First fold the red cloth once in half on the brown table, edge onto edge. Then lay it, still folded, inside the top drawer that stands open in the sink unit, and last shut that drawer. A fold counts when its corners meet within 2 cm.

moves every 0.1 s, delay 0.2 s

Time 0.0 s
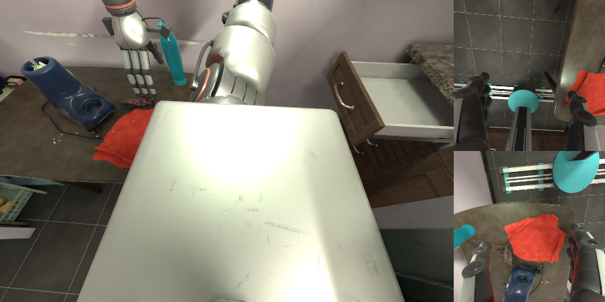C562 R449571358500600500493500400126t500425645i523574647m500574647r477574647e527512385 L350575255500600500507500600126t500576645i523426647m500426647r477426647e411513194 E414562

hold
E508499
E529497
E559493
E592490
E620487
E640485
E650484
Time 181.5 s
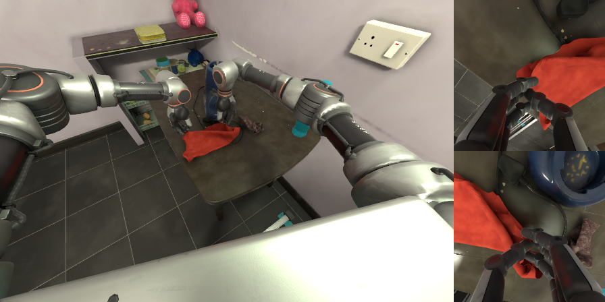C554 R502628394500600500567500574000t500494645i523496644m500510650r477496644e569567345 L452631382500600500596500470000t500501642i523505644m500489651r477505643e410542313 E488553

R497508502 L497518505e507511503
R498507502 L498515504
R499506502 L498511503
R499504502 L499508501
L499504500
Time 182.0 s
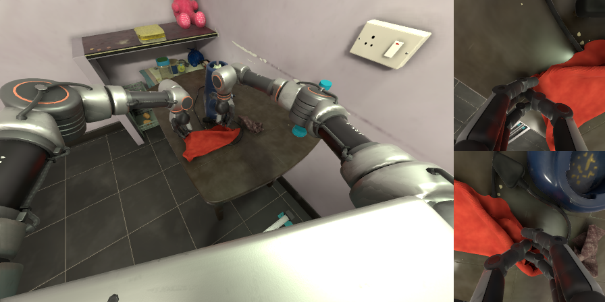C554 R501633396500600500567500574000t500494645i523496644m500510650r477496644e566569344 L451641385500600500596500470000t500501642i523505644m500489651r477505643e414550315 E488553

R499500500
hold
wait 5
L499501501t500499499i500495502m500512494r500494502
L498501501t500513502i500484503m500498496r500484503
L498501501t500524503i500471503m500487496r500472503
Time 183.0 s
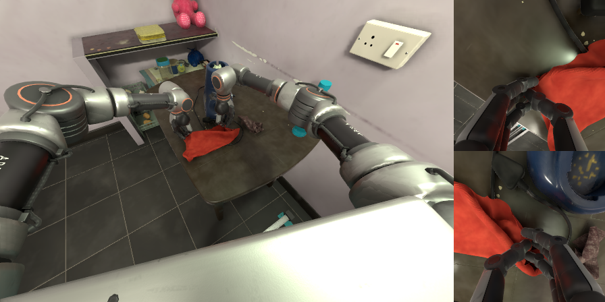C554 R500633396500600500567500574000t500494645i523496644m500510650r477496644e565569344 L450642386500600501596500470000t500501642i523505644m500489651r477505643e414550315 E488553

L498499501t500526503i500476501
L498497501t500521502i500481501m500484499r500481501
L498496501t500511500m500492499
L498494501t500504500m500496500
L497491500i500498500
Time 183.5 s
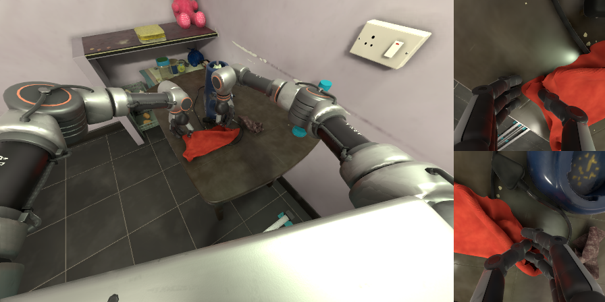C554 R500633396500600500567500574000t500494645i523496644m500510650r477496644e565569344 L449641386500600500595500470034t500527645i523476647m500475646r477476647e413550315 E488553

L497488500
L497486500
L497485501
L496486501
L496488501
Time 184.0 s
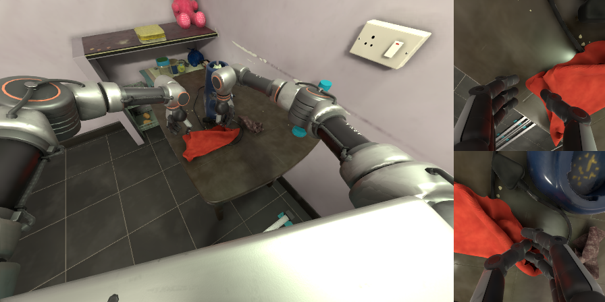C554 R500633396500600500567500574000t500494645i523496644m500510650r477496644e565569344 L448634386500600501596500470036t500528645i523474647m500474647r477474647e411546314 E488553

L497493501
hold
L500500500
hold
L500501500500501500500t500502500i500498500m500498500r500498500
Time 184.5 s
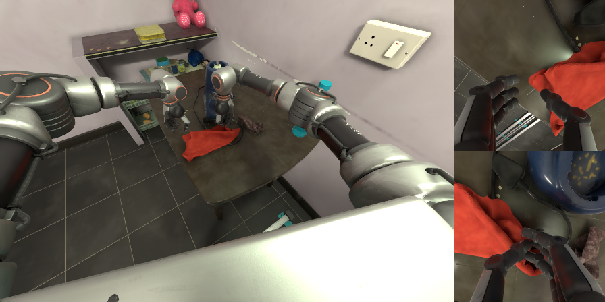C554 R500633396500600500567500574000t500494645i523496644m500510650r477496644e565569344 L447631387500600500596500470036t500528645i523474647m500474647r477474647e410545314 E488553

L503505499500503500500e504500502
L506510499500506500500
L508516499500508500500
L508520498500509500500
L506520498500506500500
